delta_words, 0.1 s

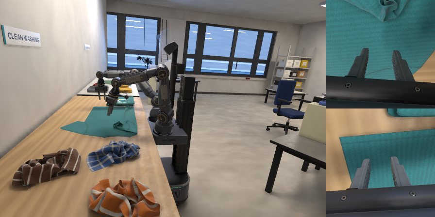R -545 424 1675, 7 100 1, 98 -7 20, 34. L -348 410 1221, -22 98 -2, 1 -2 -100, 40. Base. Camera 1318, 2 28 96, 100 -7 0

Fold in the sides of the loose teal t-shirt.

R left 18 down 6 near 2 tipleft 1 L right 25 down 4 away 6 ccw 6 tipleft 5 open 10 B500500500
